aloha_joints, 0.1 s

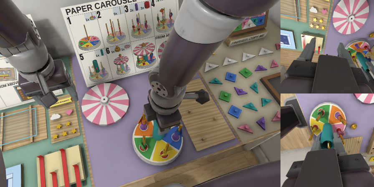R joints -33 28 53 87 0 12 -57, 334 -9 953, 0 0 -100, 100 0 0, 35. L joints 6 43 17 96 0 24 -7, 464 235 1011, 0 0 -100, 0 -100 0, 66. Torso joints 880. Base. Camera 149 109 1469, 49 -16 -86, -31 -95 0
[0.113, 0.749, 0.302, 1.669, 0.007, 0.423, -0.117, 0.70, -0.581, 0.484, 0.925, 1.524, 0.000, 0.211, -0.988, 0.37, 0.880, 0.000, 0.000, 0.000]

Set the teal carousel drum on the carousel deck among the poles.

[0.113, 0.749, 0.302, 1.669, 0.007, 0.423, -0.118, 0.70, -0.580, 0.511, 0.932, 1.506, 0.000, 0.193, -0.988, 0.32, 0.880, 0.000, 0.000, 0.000]
